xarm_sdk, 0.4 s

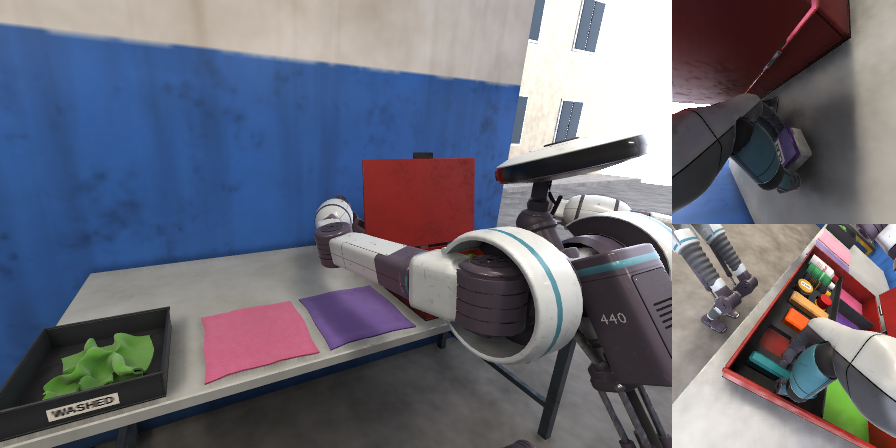R 485 -462 865, 0 -21 -98, 0 98 -21, 16, tips 21 39 153, 30 75 154, 6 75 155. L 938 -41 848, 32 -38 -86, 76 65 0, 78, tips 21 -9 153, 30 -107 154, 6 -107 154. Base. Camera -252 677 1361, 87 -40 -28, -41 -91 2
right.set_servo_cartesian([484.9, -461.9, 864.9, -167.7, 0.0, 179.8])
right.set_gripper_position(113)
right.move_thumb(21.3, 38.7, 153.3)
right.move_index(29.7, 74.9, 153.9)
right.move_middle(5.7, 74.9, 154.6)
left.set_servo_cartesian([937.7, -41.5, 848.2, -180.0, 30.2, 130.2])
left.set_gripper_position(558)
left.move_thumb(21.5, -8.8, 153.2)
left.move_index(29.6, -107.3, 154.4)
left.move_middle(5.7, -107.3, 154.3)
base.move(0.0, 0.0, 0.0)

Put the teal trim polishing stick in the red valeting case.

right.set_servo_cartesian([484.9, -461.9, 864.8, -167.7, 0.0, 179.8])
right.set_gripper_position(127)
right.move_thumb(21.3, 37.6, 153.4)
right.move_index(29.7, 75.9, 153.9)
right.move_middle(5.7, 76.0, 154.6)
left.set_gripper_position(472)
left.move_thumb(21.5, -15.3, 153.2)
left.move_index(29.5, -99.9, 154.4)
left.move_middle(5.8, -100.6, 154.3)
base.move(0.0, 0.1, 0.0)
